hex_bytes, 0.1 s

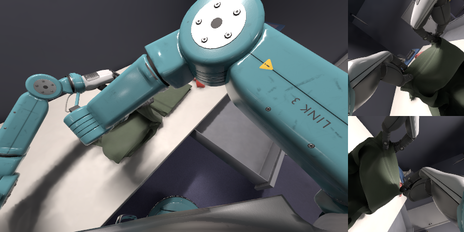R -97 320 313, 47 79 39, 3 -46 89, 0, tips 11 51 120, 23 53 125, 5 55 125. L -221 318 394, 31 84 45, -69 52 -51, 0, tips 20 -43 122, 22 -59 126, 4 -54 124. Base. Head -8 52. Camera 1287, 0 79 61, 100 0 0

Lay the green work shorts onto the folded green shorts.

81A7DD831800800800FFF800800800800800800800800800810823832800800800FFF800800800800800800800800800800800800800800
